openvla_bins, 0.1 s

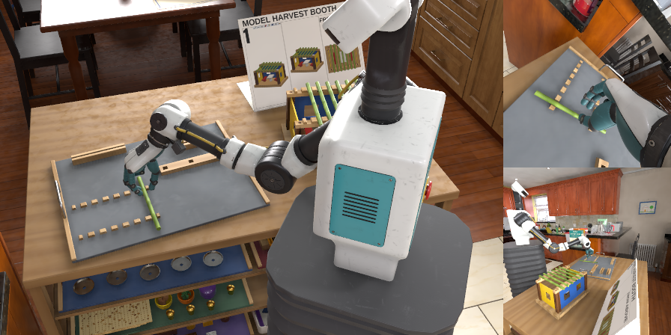R -283 54 1522, 2 77 64, -93 25 -27, 17, tips 15 31 124, 24 63 125, 6 63 126, -10 40 66, -21 39 60. Base. Camera 1076, -2 -77 -64

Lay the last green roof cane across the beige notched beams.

128 132 130 128 128 128 46 128 128 128 128 128 128 128 128 128 128 128 128 128 128 128 128 128 128
